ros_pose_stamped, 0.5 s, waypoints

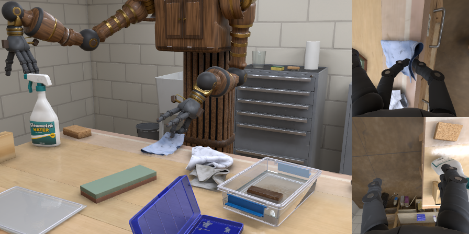R 661 -452 256, 0 0 -100, 0 100 0, 126, tips 0 -75 145, 23 74 147, 0 74 147, -23 74 147. L 460 135 39, 51 -31 -80, -84 0 -54, 0, tips 0 11 146, 23 -102 129, 0 -6 149, -23 -103 129. Camera 1570 800 436, -83 -49 -25, -51 86 -1
right_pose: {position: {x: 0.6608, y: -0.4524, z: 0.2556}, orientation: {x: 0.000, y: -1.000, z: 0.000, w: 0.000}}
right_gripper: {position: 0.1261}
right_thumb: {thumb_x: 0.0000, thumb_y: -0.0753, thumb_z: 0.1451}
right_index: {index_x: 0.0230, index_y: 0.0736, index_z: 0.1467}
right_middle: {middle_x: 0.0000, middle_y: 0.0736, middle_z: 0.1467}
right_ring: {ring_x: -0.0230, ring_y: 0.0736, ring_z: 0.1467}
left_pose: {position: {x: 0.4605, y: 0.1354, z: 0.0388}, orientation: {x: -0.638, y: 0.702, z: -0.303, w: 0.090}}
left_gripper: {position: 0.0000}
left_thumb: {thumb_x: 0.0000, thumb_y: 0.0111, thumb_z: 0.1464}
left_index: {index_x: 0.0230, index_y: -0.1024, index_z: 0.1289}
left_middle: {middle_x: 0.0000, middle_y: -0.0064, middle_z: 0.1487}
left_ring: {ring_x: -0.0230, ring_y: -0.1028, ring_z: 0.1291}

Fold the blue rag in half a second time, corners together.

right_pose: {position: {x: 0.6611, y: -0.4524, z: 0.2555}, orientation: {x: -0.001, y: -1.000, z: 0.000, w: 0.000}}
left_pose: {position: {x: 0.4763, y: 0.1355, z: 0.0521}, orientation: {x: -0.638, y: 0.702, z: -0.304, w: 0.091}}
left_thumb: {thumb_x: 0.0000, thumb_y: -0.0010, thumb_z: 0.1405}
left_index: {index_x: 0.0230, index_y: -0.0945, index_z: 0.1358}
left_middle: {middle_x: 0.0000, middle_y: 0.0126, middle_z: 0.1387}
left_ring: {ring_x: -0.0230, ring_y: -0.0937, ring_z: 0.1365}
